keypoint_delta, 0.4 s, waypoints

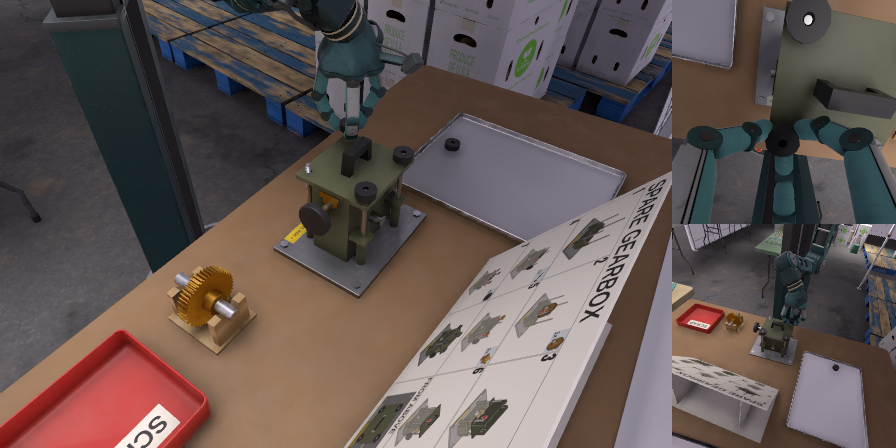R 23 400 623, 1 100 0, -83 0 -56, 23, tips 0 -21 151, 17 10 151, -16 9 151. Base. Camera 571, 1 70 71, 100 -1 0

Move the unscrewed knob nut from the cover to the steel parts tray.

R505482505487501490510501511t500530482i468478475m531480476
